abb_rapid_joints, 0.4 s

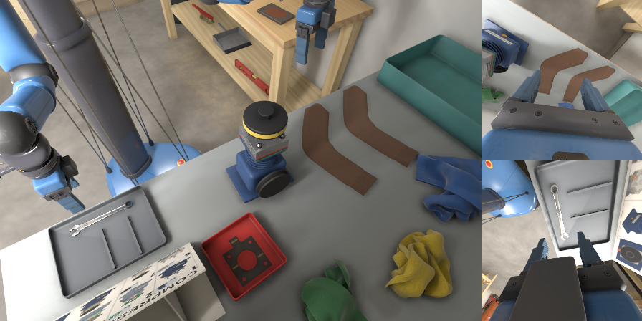R joints 33 -4 119 0 -114 -94, 346 -391 1006, 1 -1 -100, 87 -49 1, 60. L joints 0 40 80 0 -114 -11, 659 220 1145, 10 0 -100, 18 98 2, 78. Torso joints 829. Base. Camera 839 -449 1589, -29 49 -82, 86 51 0
T_ROB_R: MoveAbsJ [33.3,-4.0,119.0,-0.2,-114.2,-94.1], vmax, fine, tool0;
T_ROB_R: g_MoveTo 60.2;
T_ROB_L: MoveAbsJ [0.4,40.4,79.5,0.0,-114.2,-10.7], vmax, fine, tool0;
T_ROB_L: g_MoveTo 77.9;
Set_torso [828.9];
Set_base [0.0,0.0,0.0];

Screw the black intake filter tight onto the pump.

T_ROB_R: MoveAbsJ [33.3,-3.9,119.0,-0.2,-114.2,-94.2], vmax, fine, tool0;
T_ROB_L: MoveAbsJ [2.3,40.1,79.6,0.0,-113.7,0.3], vmax, fine, tool0;
T_ROB_L: g_MoveTo 80.9;
Set_base [-0.2,-0.1,0.0];
